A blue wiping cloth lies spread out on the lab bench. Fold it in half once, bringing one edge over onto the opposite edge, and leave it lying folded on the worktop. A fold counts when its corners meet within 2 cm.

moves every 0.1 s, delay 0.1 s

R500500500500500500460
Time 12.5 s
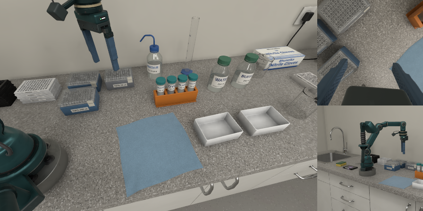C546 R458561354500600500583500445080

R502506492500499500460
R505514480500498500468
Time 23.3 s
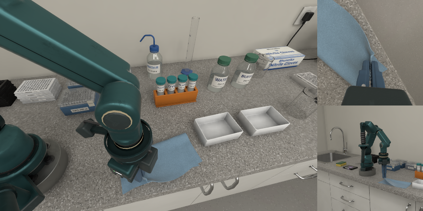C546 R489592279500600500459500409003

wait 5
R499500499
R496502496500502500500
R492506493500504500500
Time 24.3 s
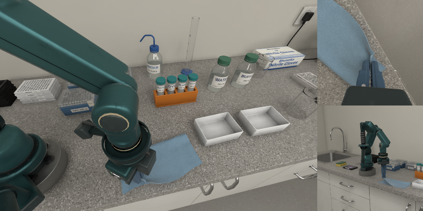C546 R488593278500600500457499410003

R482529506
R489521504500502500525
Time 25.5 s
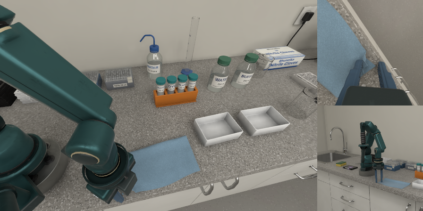C546 R479603273500600500453500412028

R497504495
hold
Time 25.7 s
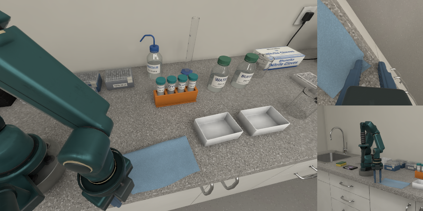C546 R478603271500600500453500412028

R500502499
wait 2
R500502500500500500500
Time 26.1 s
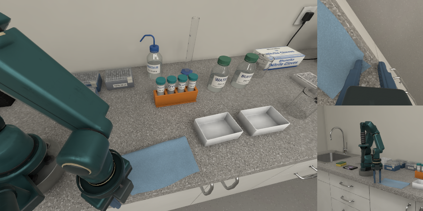C546 R478603271500600500453500412028

hold
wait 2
R501490501500495500500
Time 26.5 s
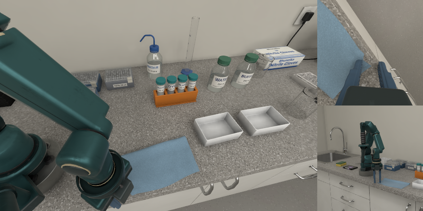C546 R478603271500600500453500412028

R502477503499489500532
R505463508499484500500
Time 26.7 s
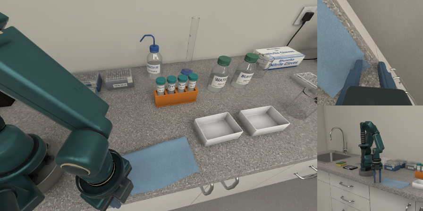C546 R478601271500600500457500410039

R508456512500481500500
R512454517500479501500
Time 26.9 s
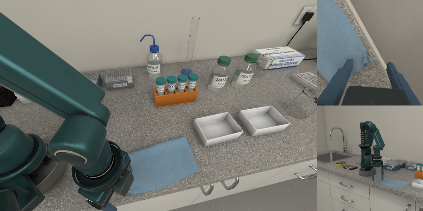C546 R479594273500600499466500406060

R514454521500479501500
R516456525500478501500
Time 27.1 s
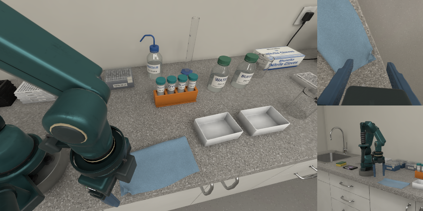C546 R481589275500600500474500403060

R517458527500479500500
R518461528501483500500
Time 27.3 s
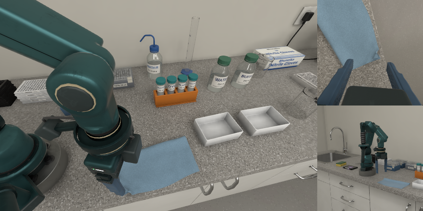C546 R484582279500600499486499401060

R518465527501488500500
R513476520
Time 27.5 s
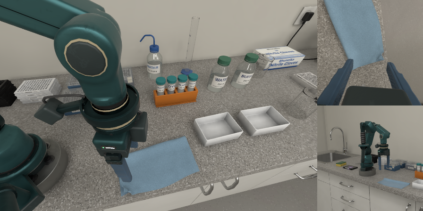C546 R487574284500600499497499400060

hold
hold
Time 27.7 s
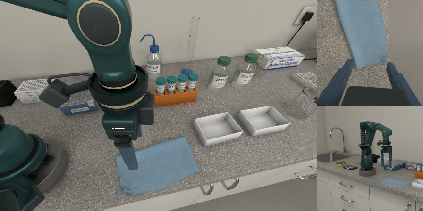C546 R489571287500600500499500400060

hold
hold
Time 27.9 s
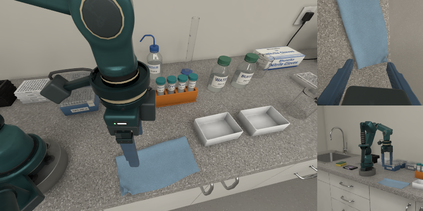C546 R489571287500600500499500400060

hold
hold
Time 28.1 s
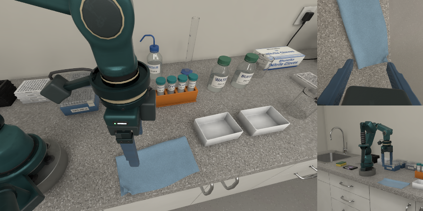C546 R489571287500600500499500400060

hold
hold
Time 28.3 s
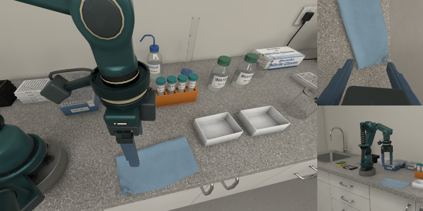C546 R489571287500600500499500400060

hold
hold
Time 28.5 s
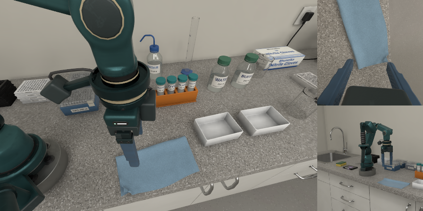C546 R489571287500600500499500400060

done
